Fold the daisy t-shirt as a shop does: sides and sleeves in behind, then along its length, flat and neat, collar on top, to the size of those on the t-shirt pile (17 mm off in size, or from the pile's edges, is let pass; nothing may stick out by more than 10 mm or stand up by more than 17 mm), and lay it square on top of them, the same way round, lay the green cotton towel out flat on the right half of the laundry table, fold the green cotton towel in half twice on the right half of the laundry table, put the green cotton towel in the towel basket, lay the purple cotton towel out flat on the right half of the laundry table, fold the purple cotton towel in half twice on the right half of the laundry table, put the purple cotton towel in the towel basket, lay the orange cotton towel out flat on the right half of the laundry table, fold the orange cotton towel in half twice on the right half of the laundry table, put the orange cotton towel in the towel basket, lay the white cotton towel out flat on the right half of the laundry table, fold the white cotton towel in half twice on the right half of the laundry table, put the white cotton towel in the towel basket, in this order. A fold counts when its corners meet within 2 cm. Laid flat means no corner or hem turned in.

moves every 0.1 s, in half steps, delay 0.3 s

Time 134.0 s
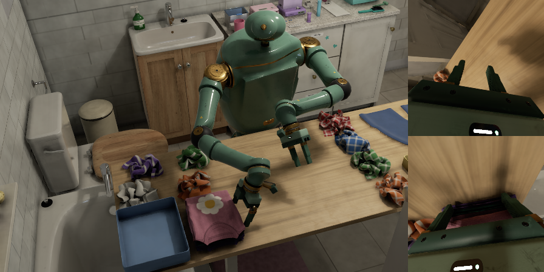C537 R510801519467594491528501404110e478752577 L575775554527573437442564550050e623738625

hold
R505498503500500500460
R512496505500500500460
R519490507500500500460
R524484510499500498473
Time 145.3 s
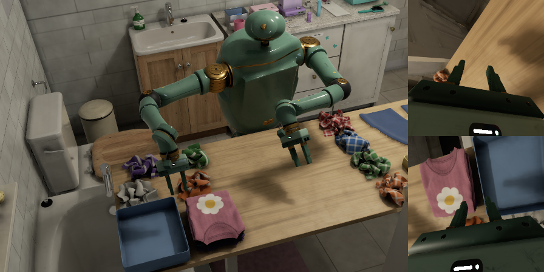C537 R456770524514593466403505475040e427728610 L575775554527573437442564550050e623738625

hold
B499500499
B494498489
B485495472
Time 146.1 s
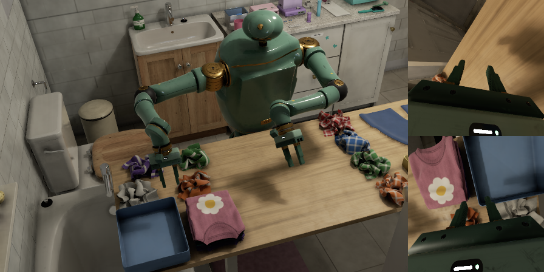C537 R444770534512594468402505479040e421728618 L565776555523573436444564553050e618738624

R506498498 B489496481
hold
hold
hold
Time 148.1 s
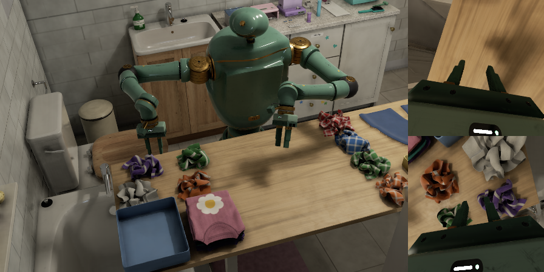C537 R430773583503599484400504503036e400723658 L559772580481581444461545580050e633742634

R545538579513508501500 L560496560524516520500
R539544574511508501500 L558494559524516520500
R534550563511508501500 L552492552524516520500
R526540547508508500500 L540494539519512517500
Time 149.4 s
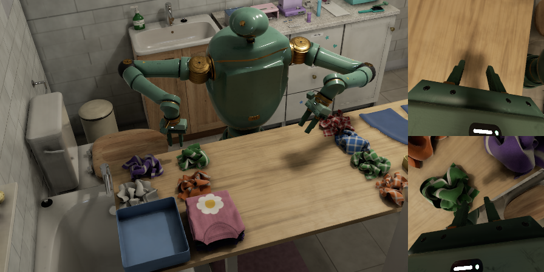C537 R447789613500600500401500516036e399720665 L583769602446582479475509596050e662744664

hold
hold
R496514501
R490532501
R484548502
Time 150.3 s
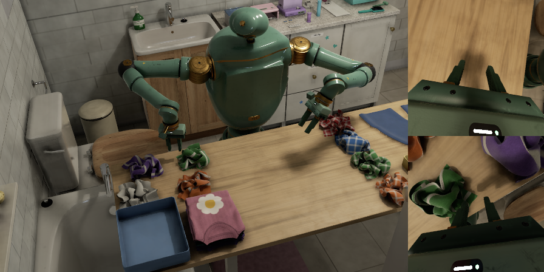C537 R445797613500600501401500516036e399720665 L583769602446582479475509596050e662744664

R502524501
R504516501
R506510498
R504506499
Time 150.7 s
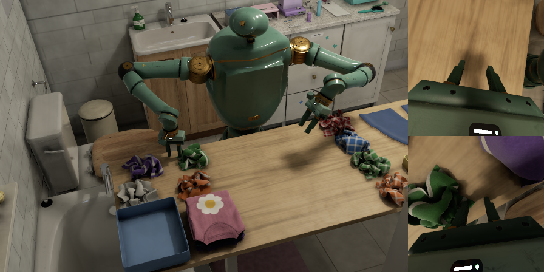C537 R444805614500600500401500516036e399721663 L583769602446582479475509596050e662744664

hold
hold
R504504499501500502497
R508504498
R508504498501500502497
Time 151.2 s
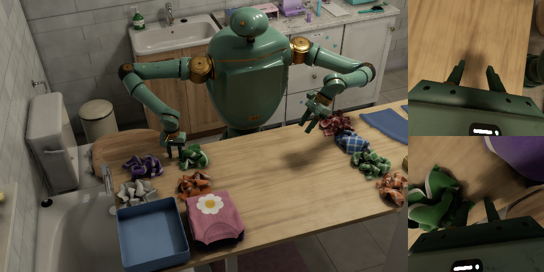C537 R444807613500600500401500516036e399722661 L583769603446582478475509596050e662744664

R508504498
R508504498500500500497
R508502500
R508502500500500500497
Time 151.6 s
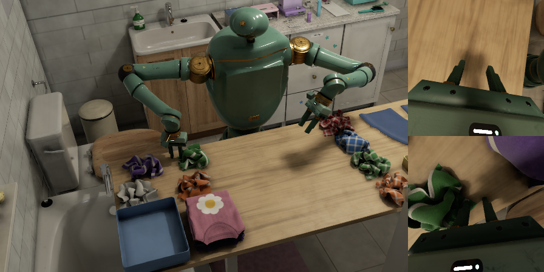C537 R446807613500600500401500516029e400723660 L583770602446582479475509596050e662744664

R508502500
R508504500500500500497
R508504500
R504504501501500502497
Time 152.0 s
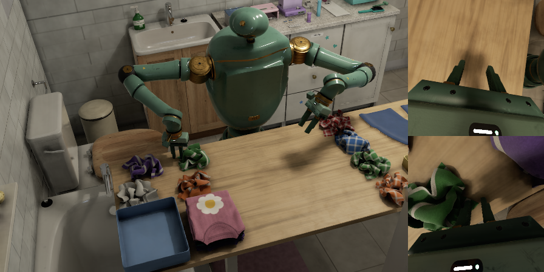C537 R447807613500600500401500516023e400723659 L583769602446582479475509596050e662744664

hold
R500504500500500500497
hold
R498504501500500500497
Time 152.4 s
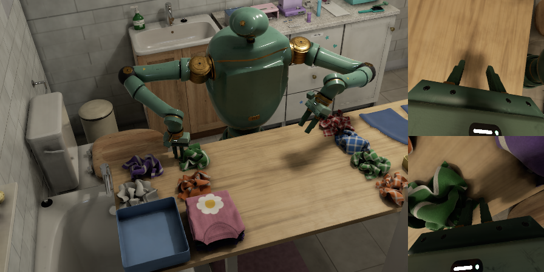C537 R449807612500600500401500516017e400724658 L583769602446582478475509596050e662744664

hold
R498504501501500502497
hold
R498504501500500500497
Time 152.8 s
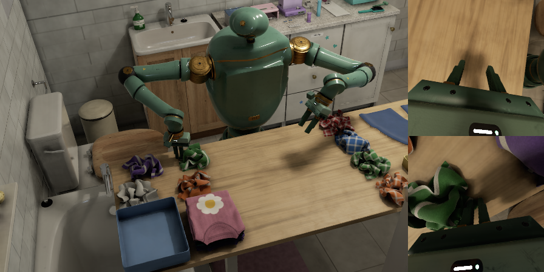C537 R449807612500600500401500516011e400724658 L583769602446582478475509596050e662744664

hold
hold
hold
hold
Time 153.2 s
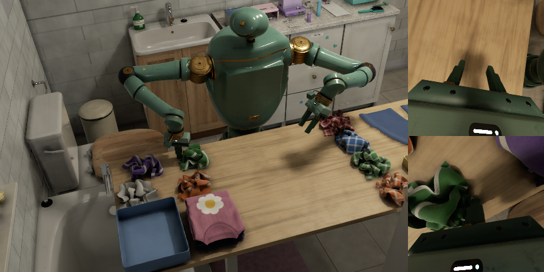C537 R449807612500600500401500516000e400724658 L583769602446582478475509596050e662744664

R499502502
R502488499
R508470498e499504504
R510460499
R511462501
R509462502
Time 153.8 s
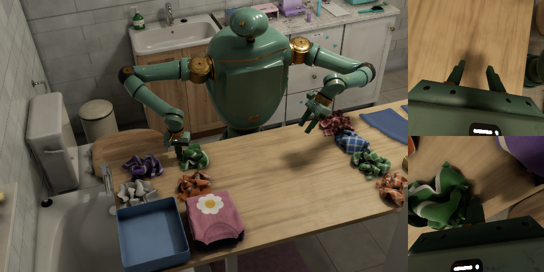C537 R450804612500600500401500516000e400724658 L583769602446582479475509596050e662744664

R509464502
R505478503
R502492501
hold
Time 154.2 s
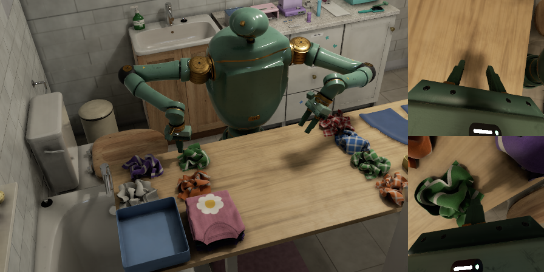C537 R451797612500600499401500516000e400724659 L583769602446582479475509596050e662744664

hold
R502486499500498494536
R503472497500494485500
R508460492498494478500
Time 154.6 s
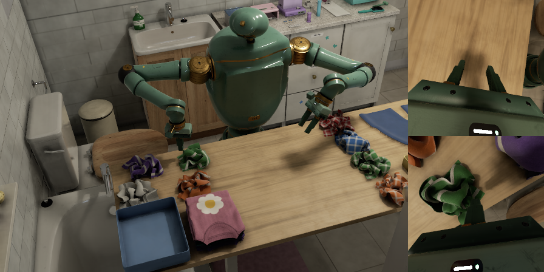C537 R452795612500600500401500516000e400723659 L583769602446582479475509596050e662744664

R515458487498492471500
R524464483499492467500
R530474481497492468500
R536480482497492468500
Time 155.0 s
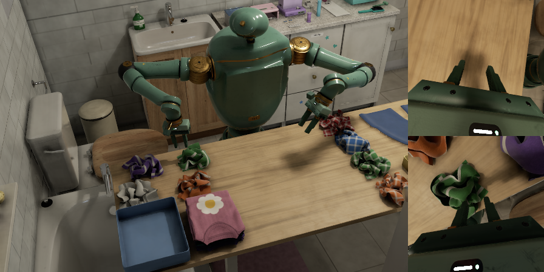C537 R453789611512599499402512512036e399722664 L583769602446582479475509596050e662744664

R543486482497490468500e500518492
R552498479498492471500
R556510478498494478500
R548516485498496486500
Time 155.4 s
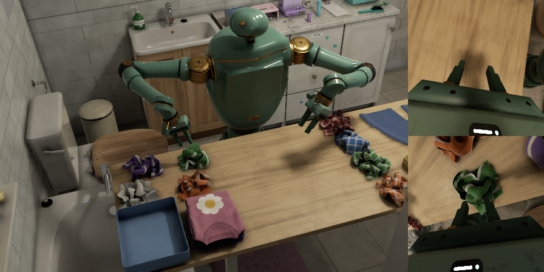C537 R460783607536593499407536505036e399722666 L583769602446582478475509596050e662744664

R533516493500498492500
R516512498
R504504501499500498500
hold
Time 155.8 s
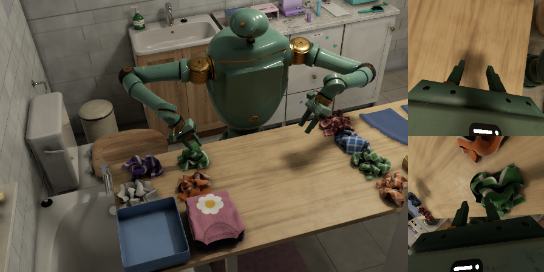C537 R471786603549587500413549501036e400726659 L583769602446582479475509596050e662744664

hold
R504506501
R509514504
R514522504
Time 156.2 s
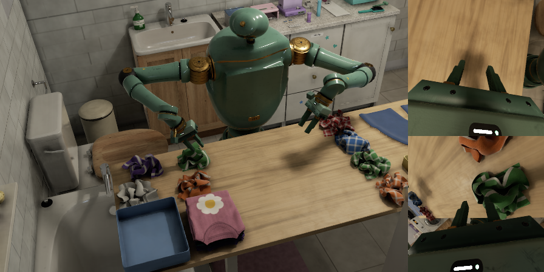C537 R472787603550587500413550501036e400726658 L583769602446582478475509596050e662744664

R516528504
R518530503
R518528503
R516522504
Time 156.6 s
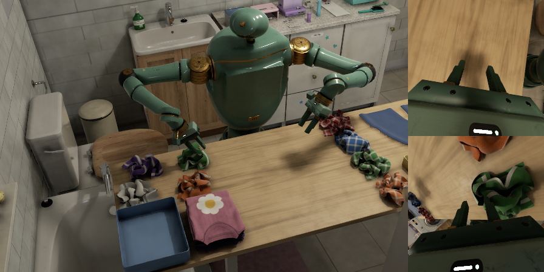C537 R474790603550587500413550501036e400727656 L583769602446582479475509596050e662744664

R511516503
hold
hold
hold
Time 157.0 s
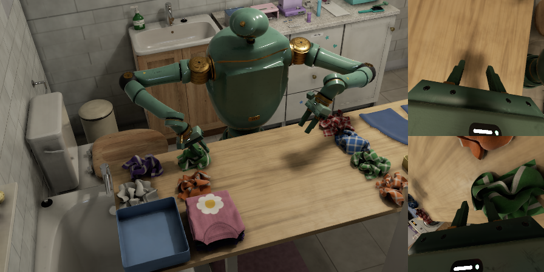C537 R478796603550587500413550501036e401728653 L583769602446582479475509596050e662744664

R500500500499500498494
hold
R500498500500500500494
hold
R501498502500500500494
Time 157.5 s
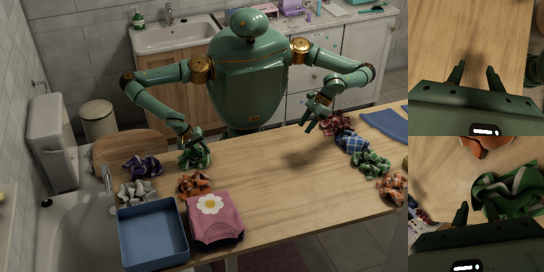C537 R478797603550587500413550501031e401729652 L583769602446582479475509596050e662744664

hold
R501500502500500500494
hold
R500498500500500500495
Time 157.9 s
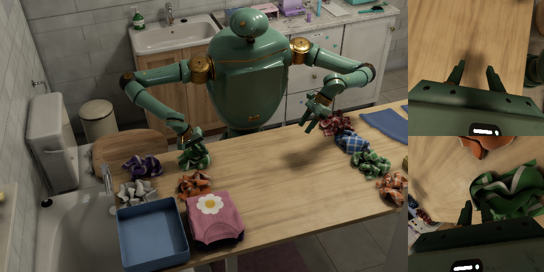C537 R478796603550587500413550501019e401729652 L583769602446582479475509596050e662744664

hold
R500500500498500501497
hold
R501498502500500500500
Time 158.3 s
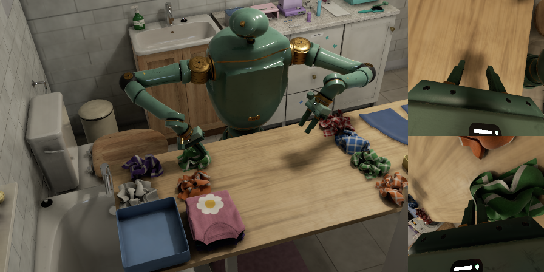C537 R478796603550587500413550501006e401729652 L583769602446582479475509596050e662744664

R500498500
R502498499500500500497
hold
R502498501
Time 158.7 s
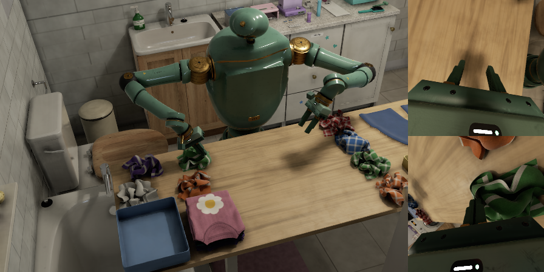C537 R478796603550587500413550500002e401729652 L583769602446582479475509596050e662744664

R502498501500500500504
hold
R500498500
hold
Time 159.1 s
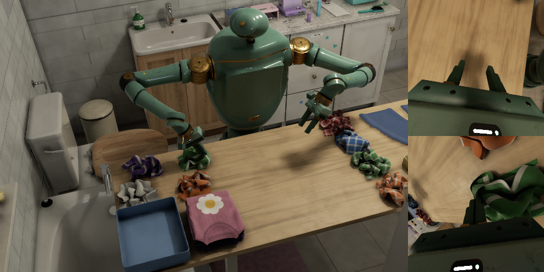C537 R478796603550587500413550500002e401729652 L583769602446582479475509596050e662744664

hold
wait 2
R505486503496494499490
R509472504489488499500
R514456504485482498500
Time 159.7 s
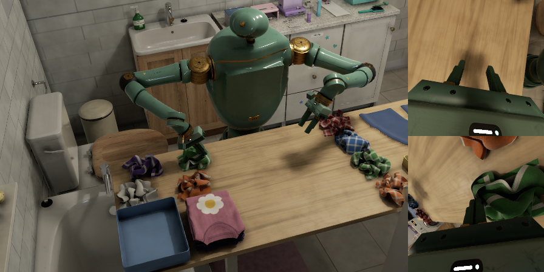C537 R479796603550587500413550500002e401729652 L583769602446582479475509596050e662744664

R519444503482480497500
R523440500483480499500
R527440499483478499500
R525444501482478497500
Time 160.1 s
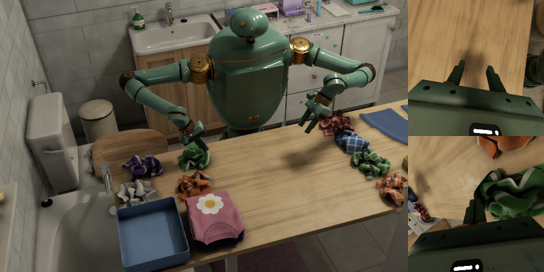C537 R481789604551586497414550488002e401728653 L583769602446582479475509596050e662744664

R524448504481476497500
R524452504481476497500
R525452501478474496500
R527450499478472496500
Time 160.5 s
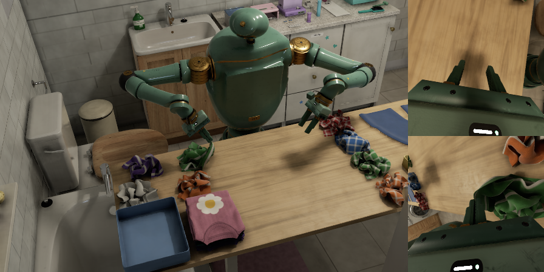C537 R486777604553585494418548468002e401727652 L583770602446582479475509596050e662744664

R529446500478472496500
R531444500476472496500
R534442501477472498500
R535442500479474498500
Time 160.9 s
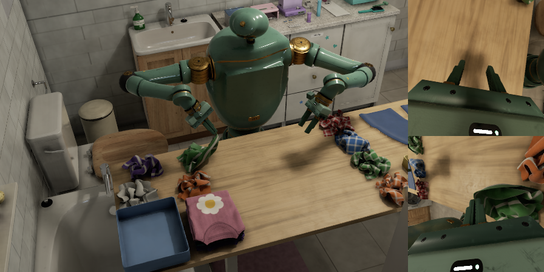C537 R492766604556583491428543446002e401727650 L583769602446582479475509596050e662744664

R534444497478474496500
R534448497478472496500e514492463
R535448499476472496500e516486462
R538446496476474496500
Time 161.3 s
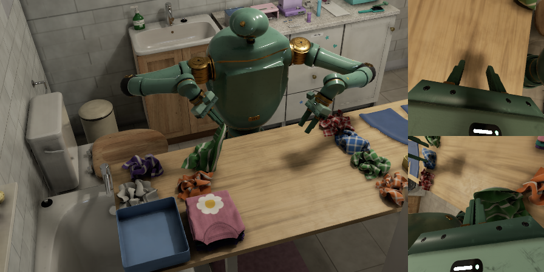C537 R499754603559580489441533426002e404727643 L583769602446582479475509596050e662744664

R539444491478474496500
R539446489478474496500
R539450489476474496500
R538452487476474496500
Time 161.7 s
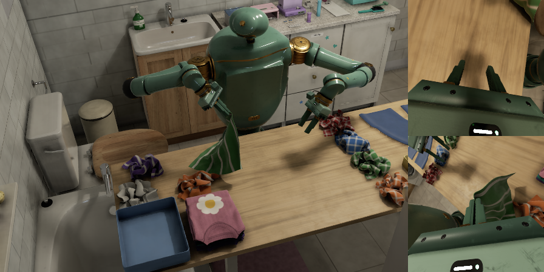C537 R508741602563576488461519410002e409725631 L583770602446582479475509596050e662744664

R537452483479472498500
R535450484479472498500
R534450486476474496500
R530456489476474496500
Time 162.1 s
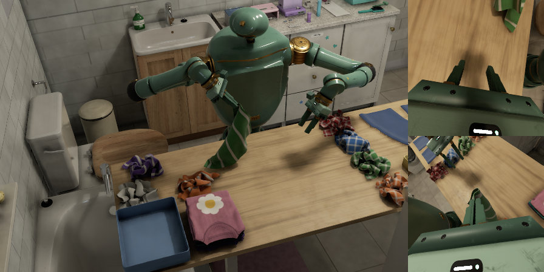C537 R515732599567574488477505403002e414723624 L583769602446582478475509596050e662744664

R528460488478474496500
R526462489482478497500
R524464489485484498500
R526464489485486498500
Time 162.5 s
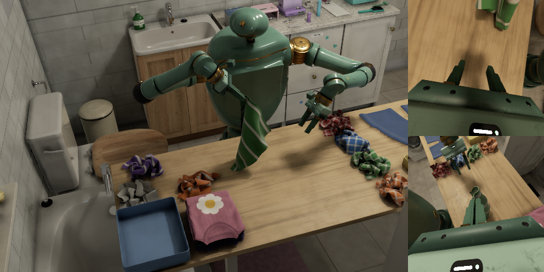C537 R522722596570571491498489401002e422721616 L583769602446582478475509596050e662744664

R527464486487484497500
R525464485485482498500
R523466485482482497500
R516474489484484496500
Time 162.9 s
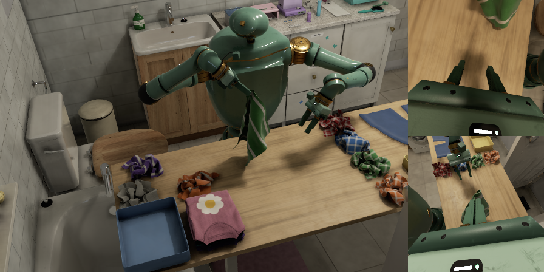C537 R528713592572569493512477403002e430718609 L583769602446582478475509596050e662744664

R508482492489488497500
R501490496494494500500
hold
hold
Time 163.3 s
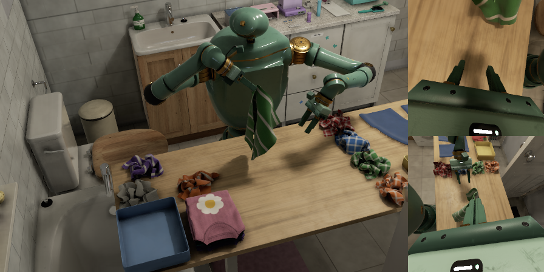C537 R531708590574567494522467408002e435716606 L583769602446582479475509596050e662744664

R501500502
hold
hold
hold
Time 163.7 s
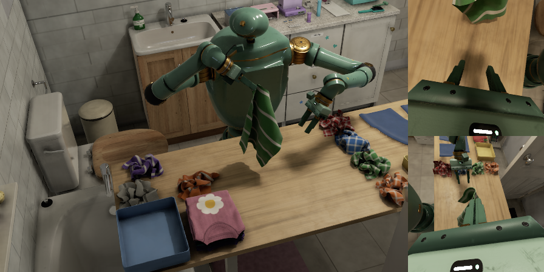C537 R531708589574567494523466409002e436716605 L583769602446582479475509596050e662744664

hold
hold
hold
hold
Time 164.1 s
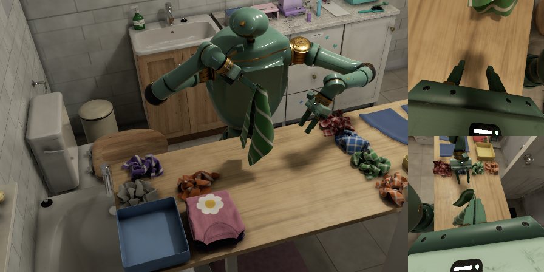C537 R531708589574567494523466409002e436716605 L583769602446582479475509596050e662744664

hold
hold
hold
hold
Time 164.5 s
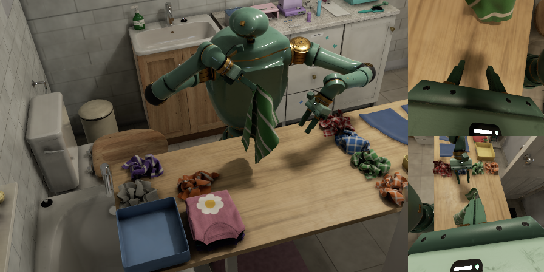C537 R531708589574567494523466409002e436716605 L583769602446582479475509596050e662744664

hold
hold
hold
hold
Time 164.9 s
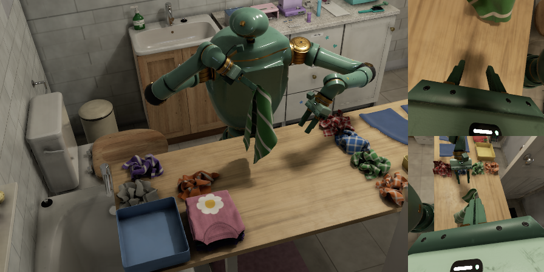C537 R531708589574567494523466409002e436716605 L583769602446582479475509596050e662744664

hold
hold
hold
hold
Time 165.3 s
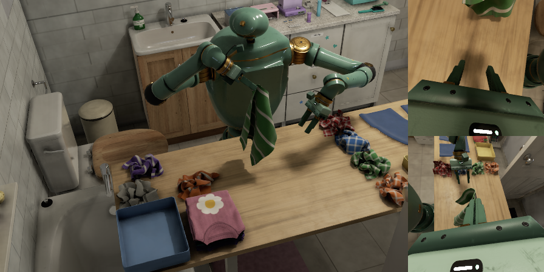C537 R531708589574567494523466409002e436716605 L583769602446582479475509596050e662744664

hold
hold
hold
hold
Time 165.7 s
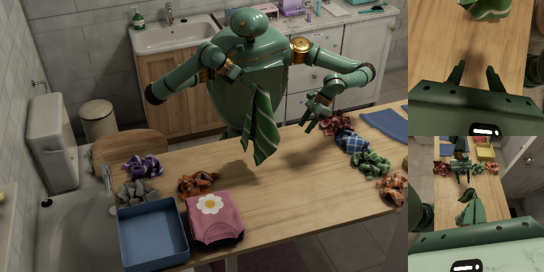C537 R531708589574567494523466409002e436716605 L583769602446582479475509596050e662744664

hold
hold
hold
hold
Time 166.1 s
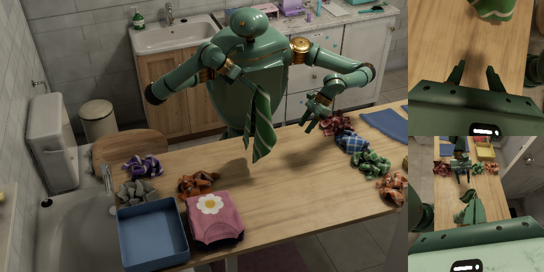C537 R531708589574567494523466409002e436716605 L583769602446582479475509596050e662744664

hold
hold
hold
hold
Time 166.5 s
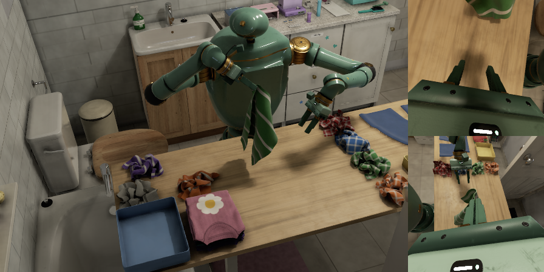C537 R531708589574567494523466409002e436716605 L583769602446582479475509596050e662744664

hold
hold
hold
hold
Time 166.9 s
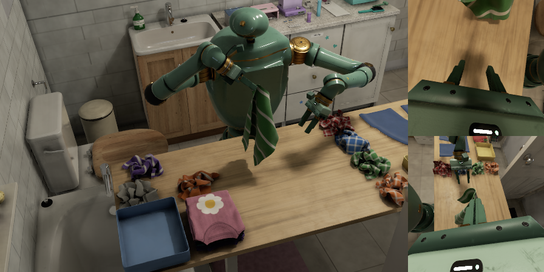C537 R531708589574567494523466409002e436716605 L583769602446582479475509596050e662744664

hold
hold
hold
hold
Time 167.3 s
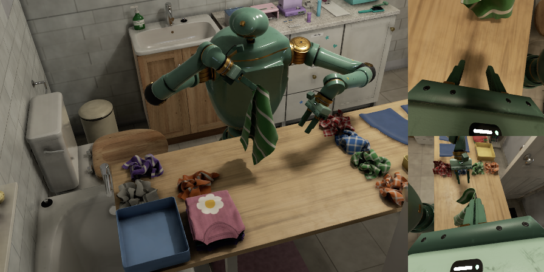C537 R531708589574567494523466409002e436716605 L583769602446582479475509596050e662744664

hold
hold
hold
hold
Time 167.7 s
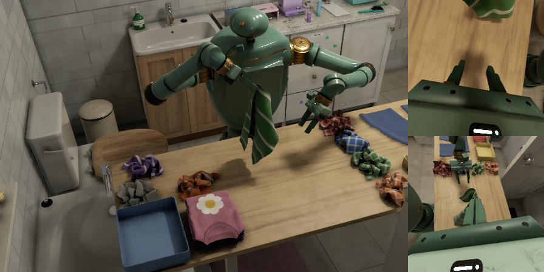C537 R531708589574567494523466409002e436716605 L583769602446582479475509596050e662744664

hold
hold
hold
hold
